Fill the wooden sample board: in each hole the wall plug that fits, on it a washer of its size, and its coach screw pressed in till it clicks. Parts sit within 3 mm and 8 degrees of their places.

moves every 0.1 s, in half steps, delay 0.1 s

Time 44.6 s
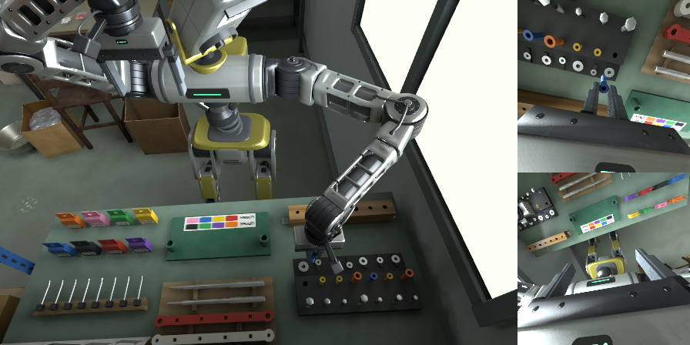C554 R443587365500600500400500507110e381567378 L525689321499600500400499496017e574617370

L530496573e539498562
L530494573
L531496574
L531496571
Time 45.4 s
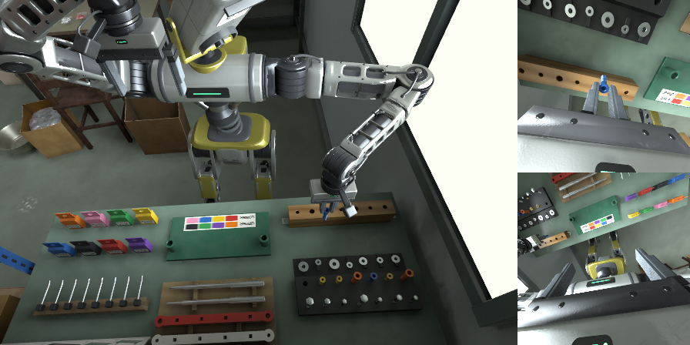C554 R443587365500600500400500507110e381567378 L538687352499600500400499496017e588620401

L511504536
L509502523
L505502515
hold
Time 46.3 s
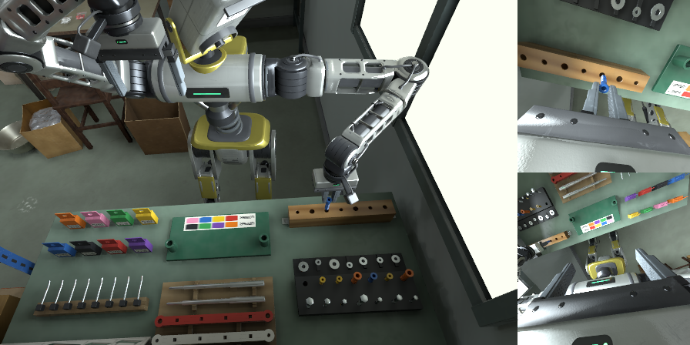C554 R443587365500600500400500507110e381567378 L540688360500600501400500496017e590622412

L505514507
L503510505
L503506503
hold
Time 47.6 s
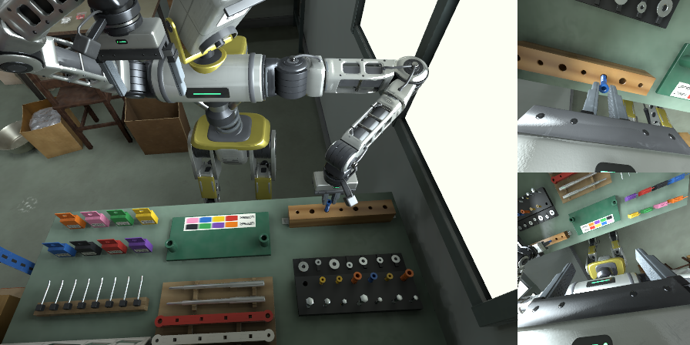C554 R443587365500600500400500507110e381567378 L541693361499600500400499496017e590622412

L502512501
L501512498
L501512498
L500510500
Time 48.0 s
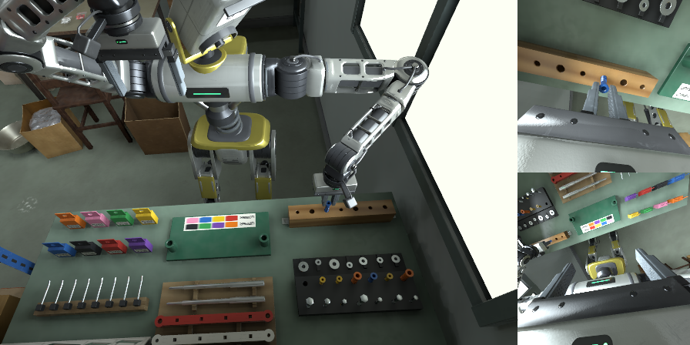C554 R443587365500600500400500507110e381567378 L541696361499600501400499496017e590622411

L502510501
L502512501
L502512501
L502512501
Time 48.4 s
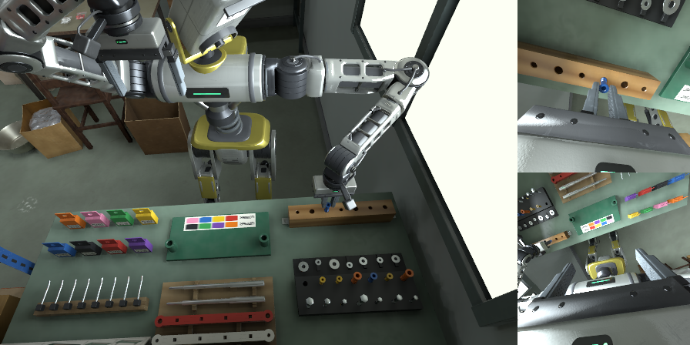C554 R443587365500600500400500507110e381567378 L541698361499600500400499496017e590623411

L502512501
L502510501
L500510500
L500512500
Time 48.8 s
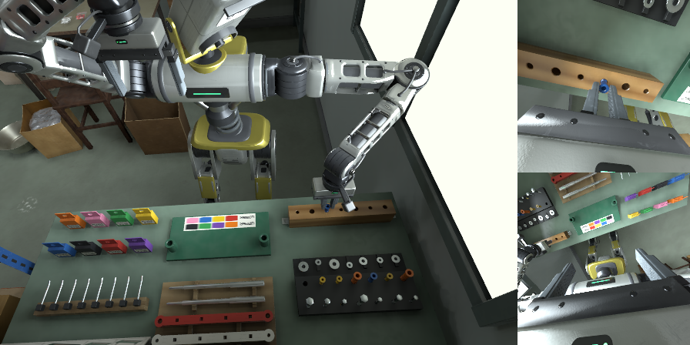C554 R443587365500600500400500507110e381567378 L541700361499600500400499496017e589623410

L502512501
L502512501
L500500500
hold
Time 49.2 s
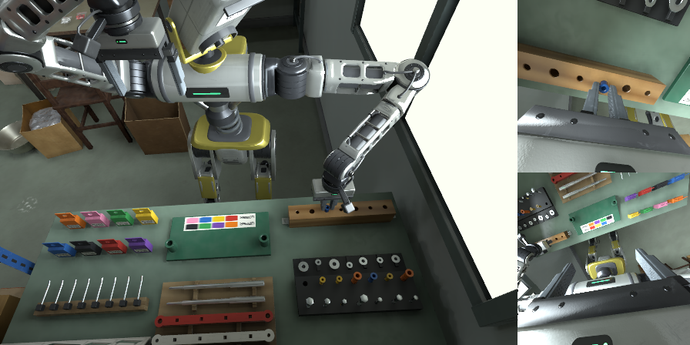C554 R443587365500600500400500507110e381566378 L541702361499600500400499496017e589623409

hold
hold
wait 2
L502500501
L502504501
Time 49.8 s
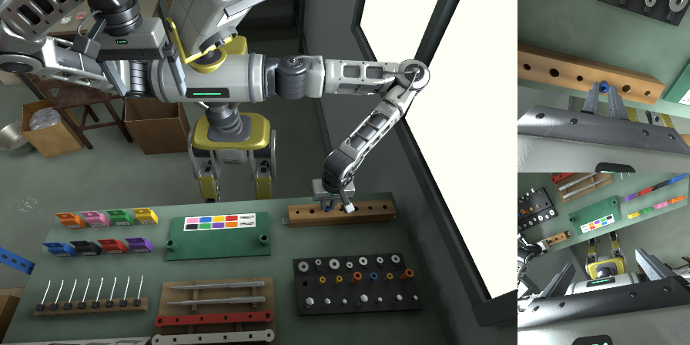C554 R443587365500600500400500507110e381567378 L541702361499600500400499496017e589623409

L502506501
L502510501
L503512500
L503514500501498498500
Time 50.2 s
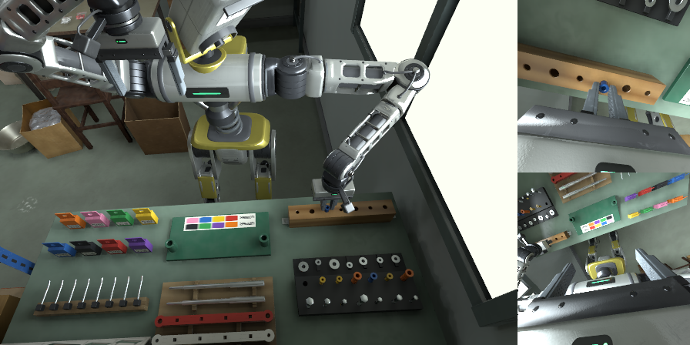C554 R443587365500600500400500507110e381566378 L541702361499600500400499496017e589623409

L502518501
L502520501
L502522501
L503522503
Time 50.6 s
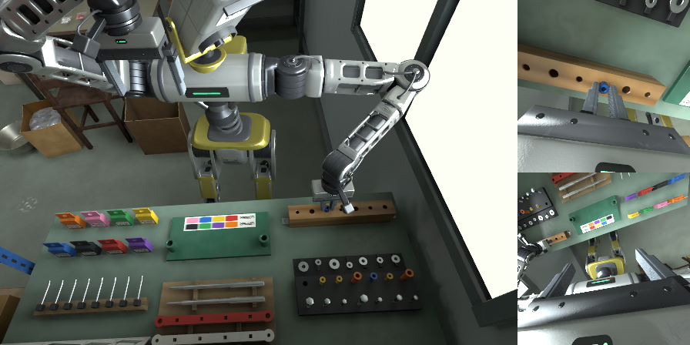C554 R443587365500600500400500507110e381567378 L541703361500600500400500495018e589623408

L503522503
hold
hold
hold
L502512501
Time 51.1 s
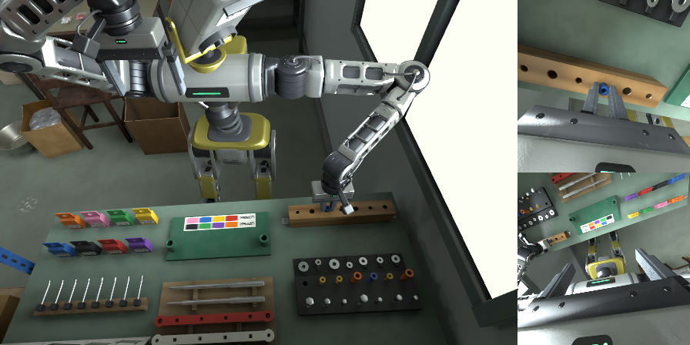C554 R443587365500600500400500507110e381567378 L541704361500600500400500495017e589623408

L502510501
L502506501
L503502503
L502500501
L502496501
hold
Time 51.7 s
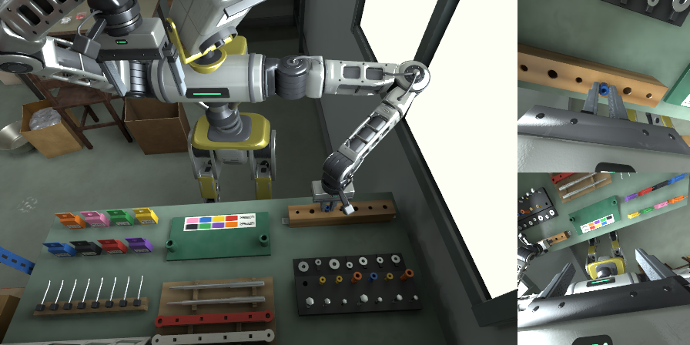C554 R443587365500600500400500507110e381567378 L541704361500600500400500495017e589623408

hold
hold
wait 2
L500500500500500500516
hold
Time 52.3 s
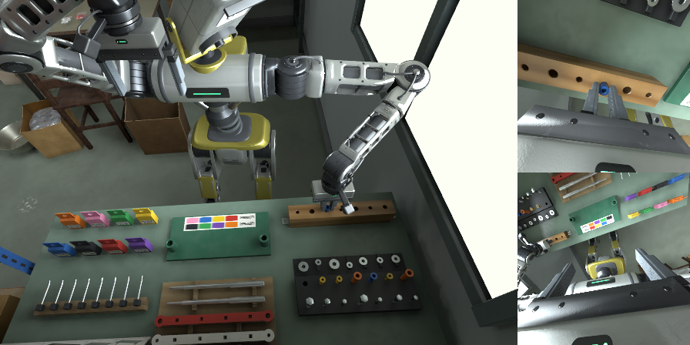C554 R443587365500600500400500507110e381567378 L541703361500600501400500495018e589623408

hold
hold
L500496500
L500486500
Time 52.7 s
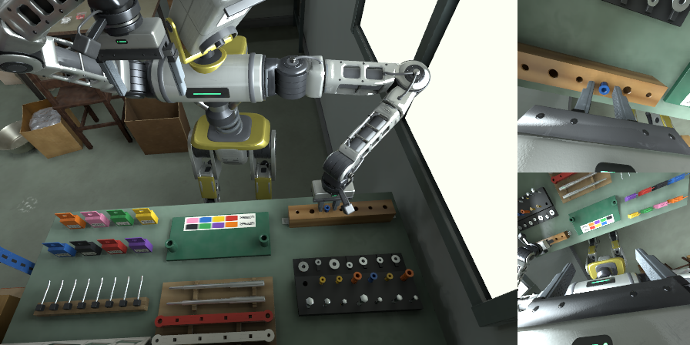C554 R443587365500600500400500507110e381567378 L541703361500600501400500495033e589623408

L502474494
L505462485
L509466465
L515480442
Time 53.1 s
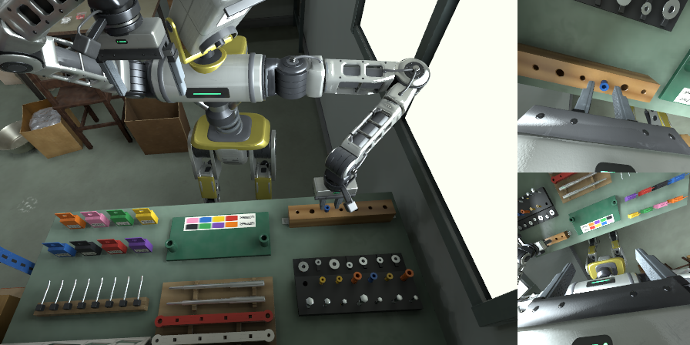C554 R443587365500600500400500507110e381567378 L542696359500600500400500495033e589622410

L518492426500502500500
L519496422
L519498422
L519498422
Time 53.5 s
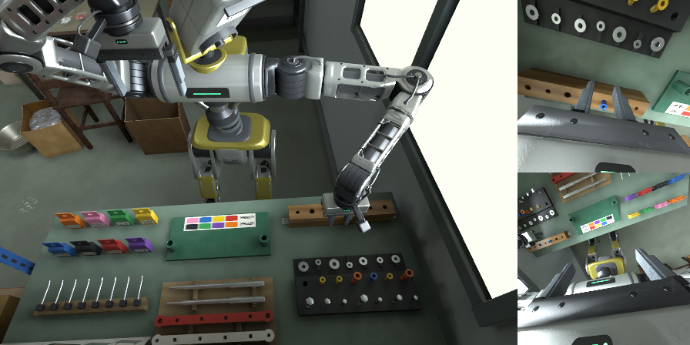C554 R443587365500600500400500507110e381567378 L546694343500600501400500496033e588622400

L519498422e483492443
L521498420e481492442
L519500422e477496446
L518502423e474500447
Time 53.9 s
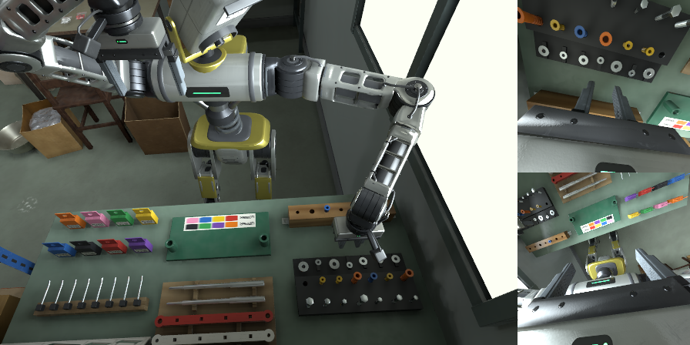C554 R443587365500600500400500507110e381566378 L550694325500600501400500496033e584620388

L514506431498500499500e472500450
L508512444e474500457
L504512459
L501508474
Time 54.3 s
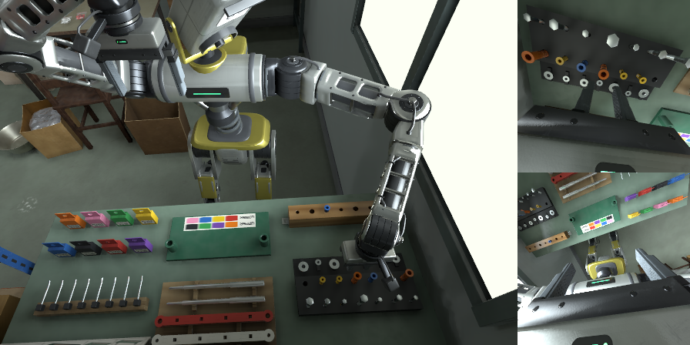C554 R443587365500600500400500507110e381566378 L553696310500600501400500496033e577620375

L500506487
hold
hold
hold
hold
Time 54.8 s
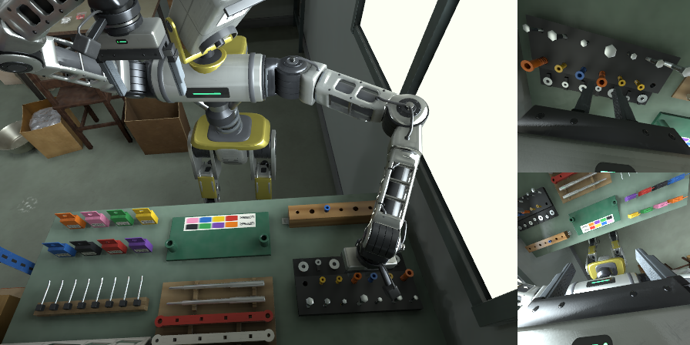C554 R443587365500600500400500507110e381566378 L553697309500600500400500496033e576621373

Re499500502 Le503520505
Le503536508
Le503532508
Le502528507
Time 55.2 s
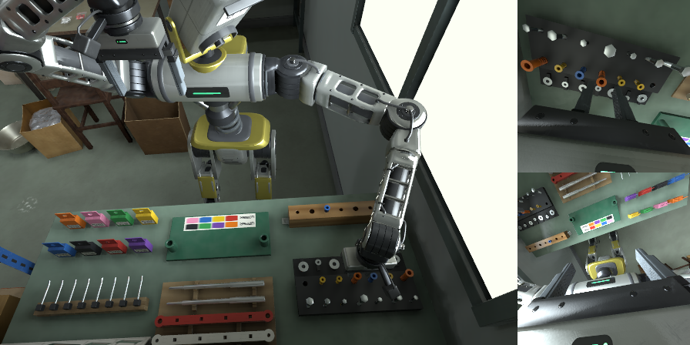C554 R443587365500600500400500507110e381566378 L553697309500600500400500496033e577626375

Le500532506
Le499532507
L500500500e498532506
Le496532505
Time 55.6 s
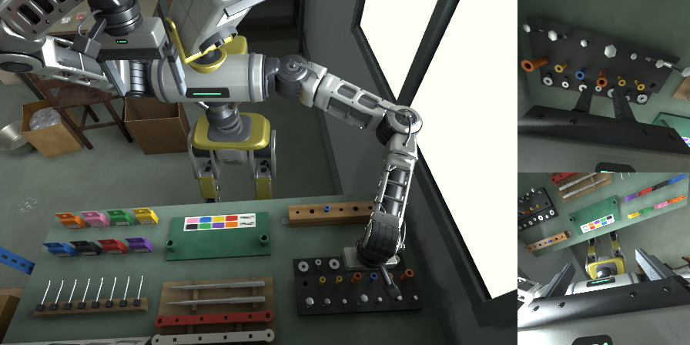C554 R443587365500600500400500507110e381566378 L553697309500600500400500496033e577633376

Le495534503
Le493534505
Le492534503
Le490536502
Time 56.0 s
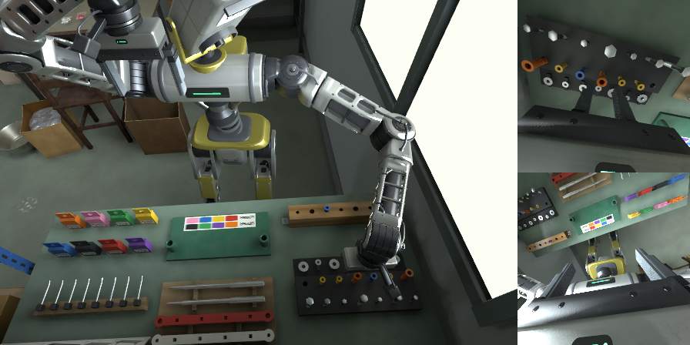C554 R443587365500600500400500507110e381566378 L553697309500600500400500496033e576639377

Le487538502
Le486538504
Le483540501
Le479542500
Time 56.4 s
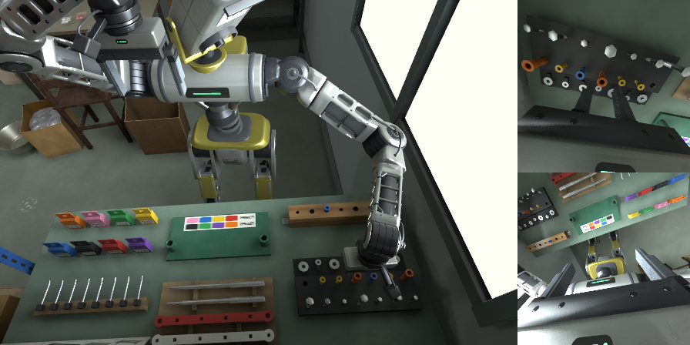C554 R443587365500600500400500507110e381566378 L553697309500600500400500496033e573647378

Le477540499
Le474540499
Le473538498
hold
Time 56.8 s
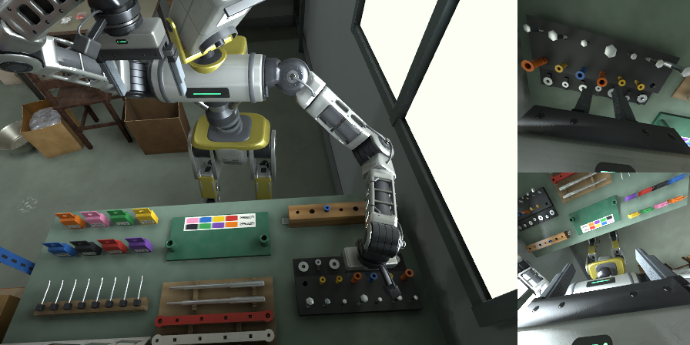C554 R443587365500600500400500507110e381566378 L553697309500600500400500496033e567658378

hold
hold
L501504498
L501510498
L503516500
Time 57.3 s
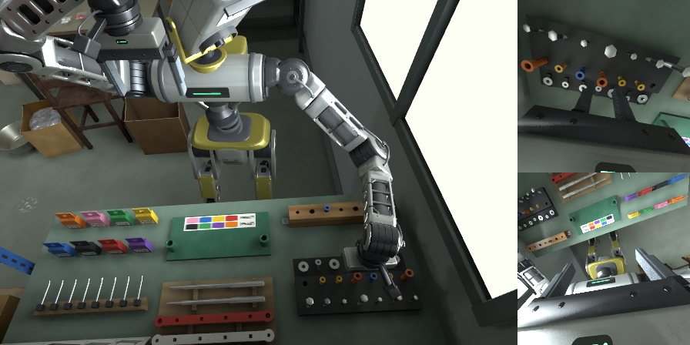C554 R443587365500600500400500507110e381566378 L553697309500600500400500496033e567658378

L503522500
L503524500
L502522501
L500516500
